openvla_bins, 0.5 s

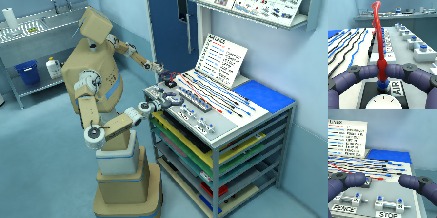R 82 -67 1554, 77 -32 55, 64 39 -66, 40, tips 0 -28 130, 0 28 131. L 60 -218 2151, 54 49 -69, -84 38 -38, 6, tips 0 11 130, 0 -12 131. Base. Camera 1157, -10 -81 -58

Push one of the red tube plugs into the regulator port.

128 128 128 128 128 128 81 128 128 128 128 128 128 129 137 134 128 128 128 0 128 128 128 128 128 128 128 128 128
